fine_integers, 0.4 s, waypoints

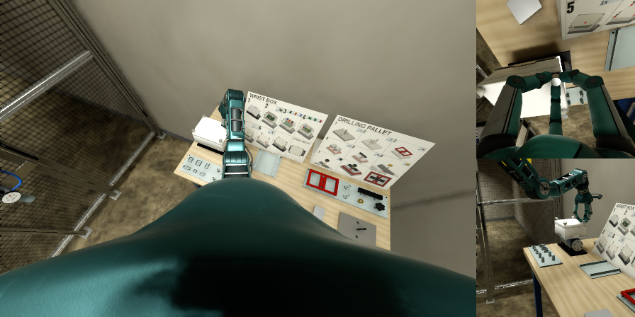R 641 53 177, -1 1 -100, -90 -43 0, 15, tips 0 -16 152, 14 8 151, -14 8 151. Base. Camera 94 0 853, 45 1 -89, 1 -100 0
64087,5311,17718,-26553,16778,151,1534,0,-1599,15179,1403,810,15141,-1361,786,15142,0,0,0

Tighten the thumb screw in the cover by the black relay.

64026,5190,17735,-29446,10958,37,2144,0,-1885,15176,1715,975,15167,-1617,918,15148,19,0,2
